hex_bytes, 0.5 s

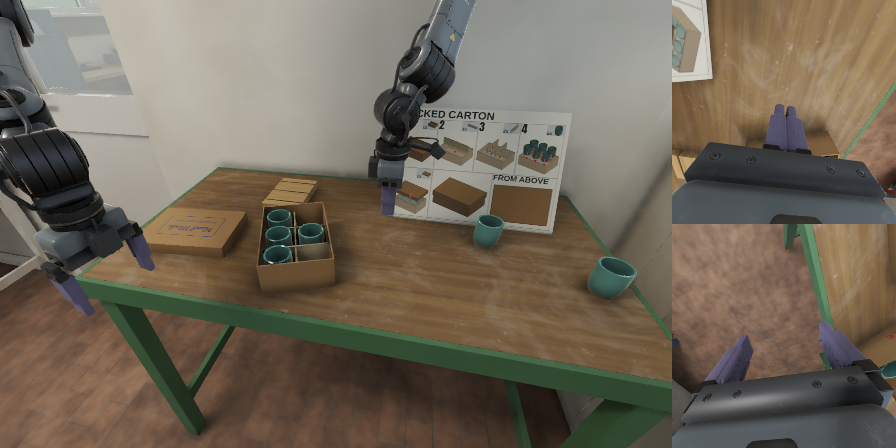R -361 352 355, 0 100 0, 42 0 91, 94. L 107 362 585, 0 100 0, -20 0 -98, 4. Base. Camera 484, -1 57 82, 100 2 0

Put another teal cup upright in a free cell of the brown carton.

800800800800800800000D8067680F800800800ED2800800800
